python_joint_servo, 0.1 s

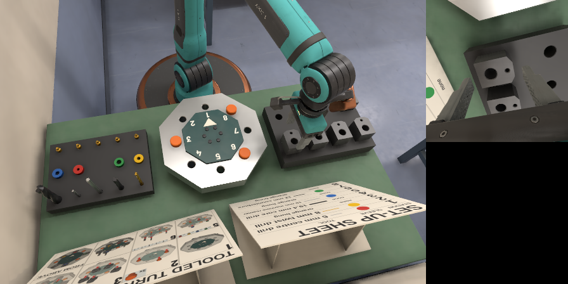R joints -32 -4 109 0 75 -68, 527 293 112, 0 0 -100, -98 -17 0, 72. Camera 905 34 777, -47 4 -88, 3 100 3
arm.servo_j([-0.560, -0.065, 1.899, 0.001, 1.304, -1.185])
arm.gripper.move(0.072)

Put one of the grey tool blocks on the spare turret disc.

arm.servo_j([-0.561, -0.053, 1.926, 0.001, 1.267, -1.192])
